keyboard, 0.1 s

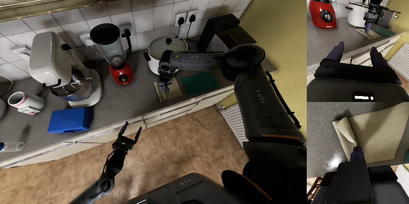R 74 674 390, 0 100 0, 96 0 28, 2. L -120 624 99, 35 14 93, 94 0 -35, 80. Base. Camera 706, 0 92 38, 100 0 0

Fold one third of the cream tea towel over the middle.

R> z40
